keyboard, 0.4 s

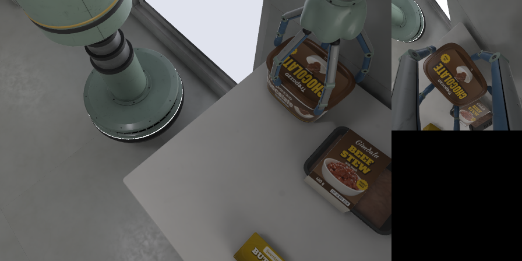R 182 532 344, 2 100 0, 61 -1 -79, 170, tips 0 -90 192, 63 -21 192, 54 74 192, -54 74 192, -64 -21 192. Camera 635, -8 92 38, 100 9 0

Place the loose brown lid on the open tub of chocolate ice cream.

> d1 f2 w1 i1 l1 x15
